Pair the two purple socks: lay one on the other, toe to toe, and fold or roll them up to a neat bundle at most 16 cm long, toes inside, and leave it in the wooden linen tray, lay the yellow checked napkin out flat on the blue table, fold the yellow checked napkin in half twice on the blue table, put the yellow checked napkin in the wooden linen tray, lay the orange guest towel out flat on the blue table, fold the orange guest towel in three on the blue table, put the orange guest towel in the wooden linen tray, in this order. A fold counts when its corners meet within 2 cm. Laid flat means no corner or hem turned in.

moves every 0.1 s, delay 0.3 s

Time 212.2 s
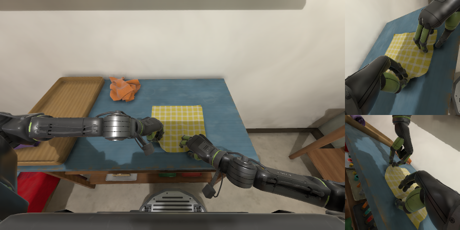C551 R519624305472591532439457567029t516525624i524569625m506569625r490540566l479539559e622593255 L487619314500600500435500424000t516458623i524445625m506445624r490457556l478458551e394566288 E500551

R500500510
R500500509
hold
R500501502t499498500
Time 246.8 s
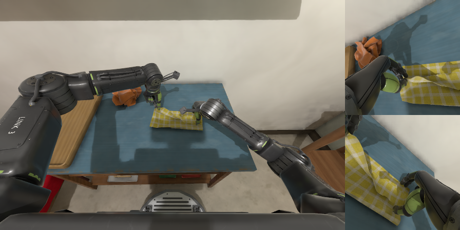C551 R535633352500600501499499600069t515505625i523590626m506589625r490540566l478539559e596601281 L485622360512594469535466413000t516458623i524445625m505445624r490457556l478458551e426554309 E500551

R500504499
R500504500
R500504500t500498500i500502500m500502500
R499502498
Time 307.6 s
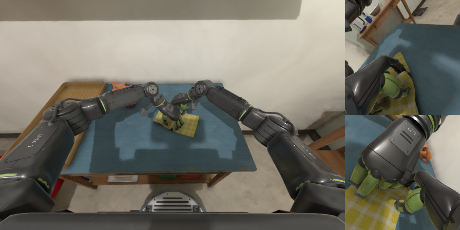C551 R511636364498600501406498534033t515525624i523573625m506573625r490541565l478539559e584585300 L503636341502600499406503534040t515481625i523425626m506425625r491460566l479461560e426575305 E500551

Rt500503500i500495500m500495500 L499499500500500499500t500496500i500505500m500505500
Rt500506499m500497499r500500499l500500499 Li500504500
Rt501514496i500493498m500494497r500500497l500500498 Lt500499500i500501500m500501500
Rt501519494i499491497m500491497l500500497 Lt500494499i500504499m500504499r500500499l500500499
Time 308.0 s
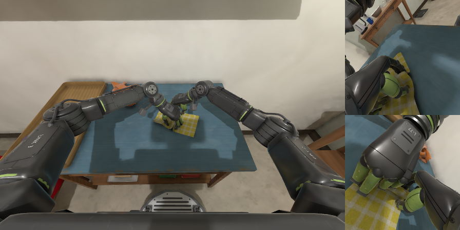C551 R511636363496600501406496534026t515526624i523567626m506567625r490540566l479539560e585586300 L503636341504600499406504534027t515475624i523432626m506433625r491460566l479461560e425575304 E500551

Rt501516495i499492498r500500497 Lt501487497i499508498m500507498r500500497l500500497
Ri499495499r500500497l501500497 L500498499t502481494i499510497m500510496
Ri499495499m500496499r500500497 Lt501485495i499509498m500508497r500500497l501500497
Rt501509497i499494498m500495499r500500497l501501498 Lt501491497m500506498r500500497l501499498
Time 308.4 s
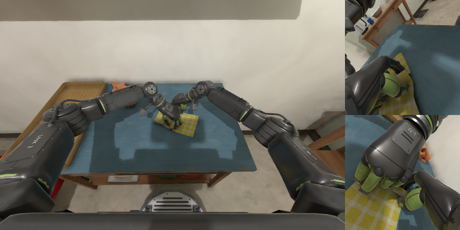C551 R511636363496600501406496534005t516540621i523560624m506560623r490540564l479539557e585586300 L503636341504600499406504534020t515471624i523436625m506436625r491460566l479461559e425575304 E500551

R500499499501500500500t501509497i500494498m500495499r500500497l500500498 Li500505499l501499498
Rt501510497l500500498 Lt501493498i499506498m499504499r499500497l500500498
Ri499494499m499495499r500501497l500500498 Lt500492497i499507498m499505499l500500498
Rt502510496i499493498 Lt500491497r500500497l500500498
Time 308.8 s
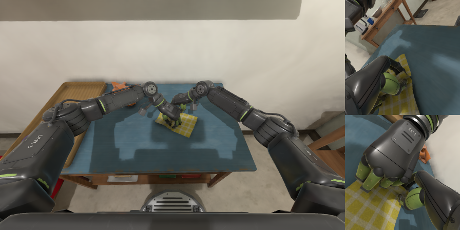C551 R511636364496600501406496534003t515541621i522559624m506558623r490540560l480540555e585586300 L503636342504600499406504534001t516459621i523442624m506444622r491460562l479460556e425575304 E500551

R501499499i499493498m500494498l500501499 Li499507498m500505498r500499497l500500498
Rt502511496i499493498m500494498r499501499l500501499 Lt501490497i499508498m500506498l500499498
hold
Rt501512496i499493498r499501499l500501499 Lt501489496r500499499l500499499
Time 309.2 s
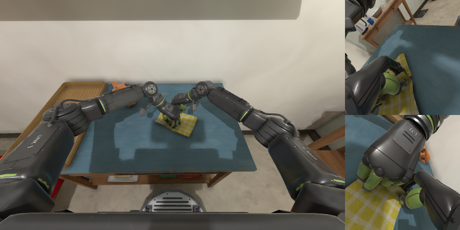C551 R511636363496600502406495534001t515541622i523558624m506557623r490541557l479540552e585586300 L503636342504600499406504534000t516459621i523443624m506445623r490460558l479460553e425575304 E500551

Ri499492498m500494498r500502499 Lt501488496i499509497m500507497l500499499
Rt502513495 Lr500499499
Rm499493497 Lr499498499
Rt502514495i499492497m499493497 Lt501487495i498509497m499507497
hold
L500500498
Rt502515494i498491497 Li498510497m500508497
Rm500492497 Lt501486495
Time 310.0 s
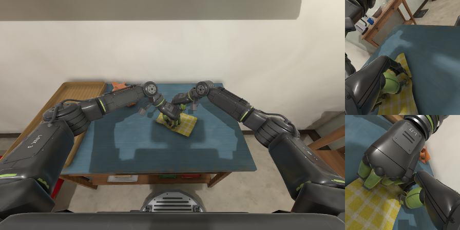C551 R511635363496600502406495534001t516541623i524557625m506557624r490543556l478541551e585586300 L503636342504600499406504534000t516459622i524444625m506446624r490457556l478458551e425575305 E500551

Li498510496
Lt501485494i498510496m499508496
Lt501484494
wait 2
R500500500497500494500
R501499500495500488500t501511496i499494498m499495498r500499501l500500501
R502499499495500486500t500499499i499501499m500502499r500500504l501498503e484483514
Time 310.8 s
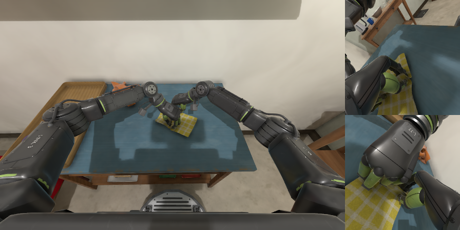C551 R511635363496600502406495534001t516541623i524556625m507556624r490543556l478541551e585586300 L503636341504600499406504534000t516459623i524445625m507446625r490457556l478458551e425575304 E500551

R503498499495500487500t499492501i500506500m500506501r500499506l501498505
R504497498497500492500t499482501i500514500m500514501r500498508l501498507 Lm499509496
R505497497t499486502i500509501m500510502
R505498497502500504500t500487501i500510500m500511500l500500503
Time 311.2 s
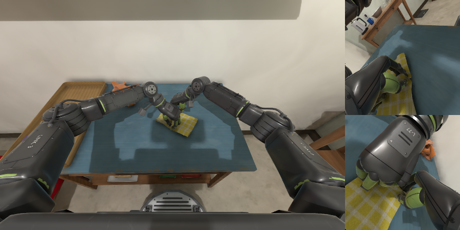C551 R513636363512599496407513534002t516540623i523557625m506557624r490542558l479540553e580580304 L503636341504600499406504534000t516459623i524445625m507446625r490457556l478458551e425575304 E500551

R504500497504500509500t500495500i500505500m500505500r500500502 Li498511496
R504501497505500512500r500500501l500500501
R503502498504500513500
R502502498503500510500
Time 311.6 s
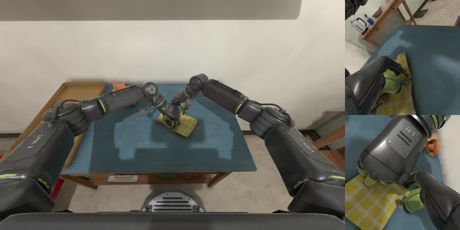C551 R515635363512599496407513534033t515523625i523570625m506571625r490540565l479539559e583581303 L503636341504600499406504534000t516459623i524445625m507447625r490457556l478458551e425575304 E500551

R501501499503500507500
R500500499502500504500
Rt500501500
R499501499500500501500t500507499i500497499m500497499r500500499l500500499
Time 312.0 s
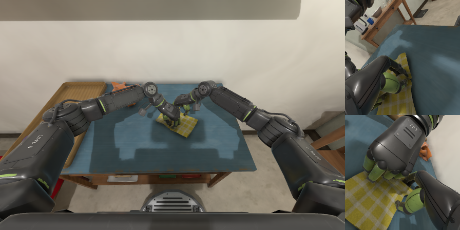C551 R515636363495600502406495534036t515521624i524572625m506572625r490540566l479539560e589586298 L503636341504600499406504534000t516460623i524446625m507447625r490457556l478458551e425575304 E500551

R498501500t501514497i499494499m500494498r500500497l500500497
R498500500500500501500t502520495i499491498m500491497l501500497
R497500499i499492499m500492498r500500497
R498499499501500501500t501510498i500494499m500494499r500500497l501501497
